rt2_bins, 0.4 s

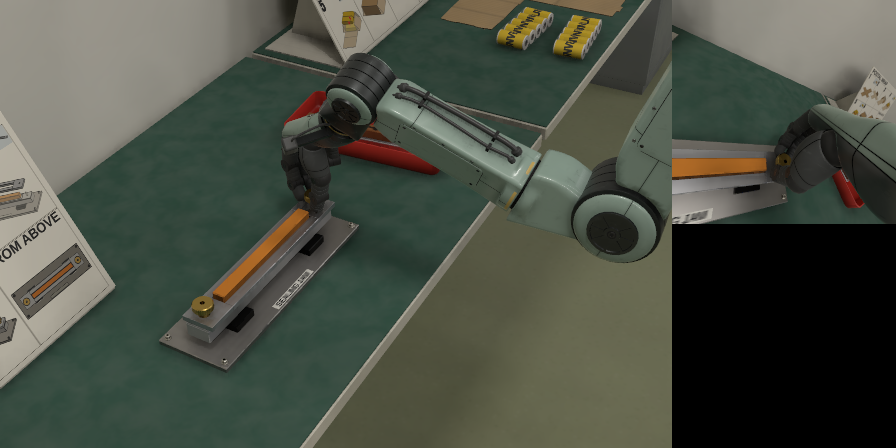R 619 149 920, 1 0 -100, 96 -26 0, 18, tips 22 37 149, 30 72 149, 7 77 150, -14 51 68. Camera -264 870 1737, 60 -52 -61, -68 -74 -4

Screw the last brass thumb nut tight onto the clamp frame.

0 128 128 128 128 128 128 186 127 118 129 128 136 128 129 137 129 128 127 130
